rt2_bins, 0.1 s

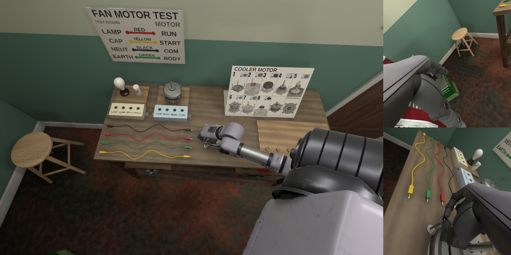R 306 -371 74, -1 1 -100, 100 6 -1, 0, tips 15 35 108, 22 54 110, 5 45 63, -12 42 56, -28 39 51. L 265 414 197, 0 0 -100, -99 -14 0, 96, tips 15 12 123, 26 -105 124, 5 -106 125, -16 -106 122, -40 -102 103. Base. Head -57 65. Camera 193 -51 953, 23 -35 -91, -84 -54 0

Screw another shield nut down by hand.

0 127 128 128 128 127 89 253 128 128 128 128 128 128 128 128 128 128 128 128 128 128 128 128 128 128 128 128 128 0 128 128 128 128 128 128 128 128 128 128 128 128 128 128 128 128 128 128 128 128
